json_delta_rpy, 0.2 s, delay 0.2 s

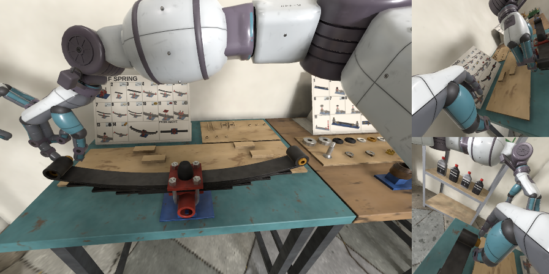R 603 312 157, -9 5 -99, 1 100 5, 18, tips 22 31 153, 23 84 154, 8 54 92. L 711 493 185, 17 -20 -97, -63 73 -26, 57, tips 21 -19 153, 30 -97 155, 6 -96 155. Base. Head -4 31. Camera 270 -6 392, 85 -6 -52, -7 -100 0

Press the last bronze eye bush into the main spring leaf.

{"right": {"grip": 0.12, "thumb": {"thumb_x": 0.1, "thumb_y": -3.4, "thumb_z": 1.2}, "index": {"index_x": -0.6, "index_y": 4.7, "index_z": 1.1}, "middle": {"middle_x": 0.0, "middle_y": 0.0, "middle_z": 2.2}}}
